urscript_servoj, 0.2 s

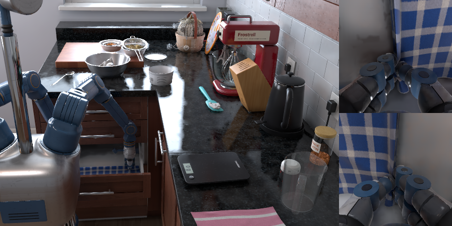R joints 6 89 -53 82 -109 -35 104, 391 -399 506, -10 0 -100, 100 0 -10, 0, tips 0 -10 116, 17 6 118, -16 6 119. L joints -19 92 -4 83 -36 21 56, 390 -42 507, -10 0 -99, -99 0 10, 0, tips 0 10 116, 15 -7 119, -16 -7 119. Torso joints 82. Camera -1348 -396 1664, 89 -11 -44, -11 -99 3
servoj([0.1092, 1.5604, -0.9258, 1.4309, -1.8994, -0.6059, 1.8184]) # right
rq_move(255) # right
set_thumb([0.000, -0.010, 0.116]) # right
set_index([0.017, 0.006, 0.118]) # right
set_middle([-0.016, 0.006, 0.119]) # right
servoj([-0.3314, 1.6004, -0.0778, 1.4531, -0.6359, 0.3685, 0.9734]) # left
rq_move(255) # left
set_thumb([0.000, 0.010, 0.116]) # left
set_index([0.015, -0.007, 0.119]) # left
set_middle([-0.016, -0.007, 0.119]) # left
set_torso([0.082])

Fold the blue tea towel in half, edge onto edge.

servoj([0.1169, 1.5515, -0.9130, 1.4345, -1.8821, -0.5851, 1.7930]) # right
set_thumb([0.000, -0.001, 0.110]) # right
set_index([0.015, 0.002, 0.116]) # right
set_middle([-0.015, 0.000, 0.116]) # right
servoj([-0.3444, 1.6045, -0.0927, 1.4510, -0.6381, 0.3532, 0.9862]) # left
set_thumb([0.000, 0.001, 0.111]) # left
set_index([0.015, -0.002, 0.117]) # left
set_middle([-0.015, -0.002, 0.116]) # left
